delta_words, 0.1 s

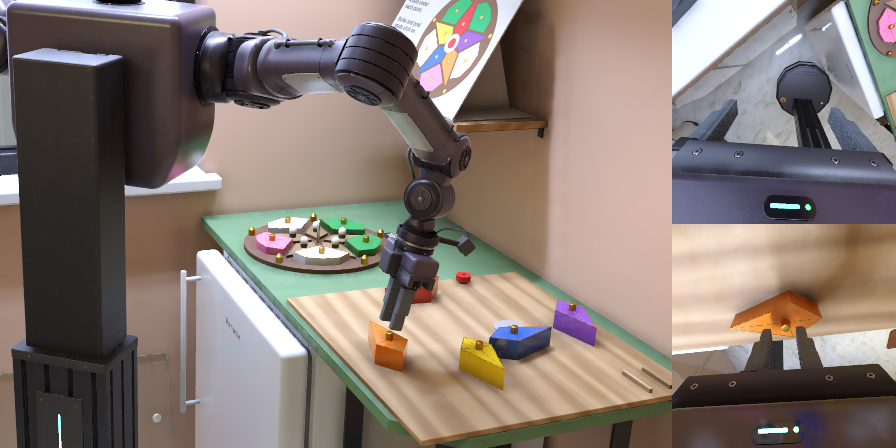R 125 673 1542, -23 97 -8, 35 0 -94, 28. L -458 339 2001, 0 100 0, 96 0 -27, 110. Base. Camera 755, 2 32 95, 100 -5 0

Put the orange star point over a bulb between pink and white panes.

R right 1 near 5 tipaway 0 L right 0 tipaway 0 B500500500
